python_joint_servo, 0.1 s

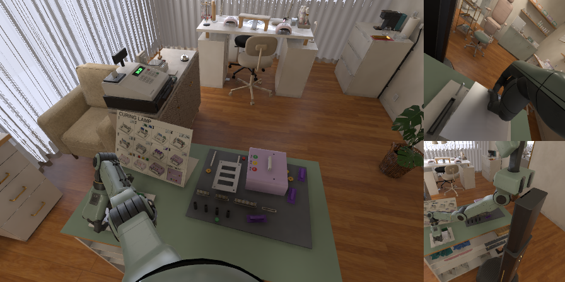R joints -28 46 35 34 -106 -124, 516 347 67, -8 3 -100, -90 43 9, 0, tips 23 45 129, 25 67 131, 8 54 76, -14 52 67. Torso joints 747. Base. Camera 109 -13 899, 69 -11 -72, -16 -99 0
arm.servo_j([-0.487, 0.803, 0.604, 0.591, -1.848, -2.169])
arm.gripper.move(0.000)
arm.move_thumb(0.023, 0.045, 0.129)
arm.move_index(0.025, 0.067, 0.131)
arm.move_middle(0.008, 0.054, 0.076)
arm.move_ring(-0.014, 0.052, 0.067)
torso.move(0.747)
base.move(0.000, 0.000, 0.000)

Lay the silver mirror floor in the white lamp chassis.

arm.servo_j([-0.486, 0.795, 0.638, 0.595, -1.870, -2.155])
arm.move_thumb(0.024, 0.052, 0.126)
arm.move_index(0.026, 0.059, 0.126)
torso.move(0.719)
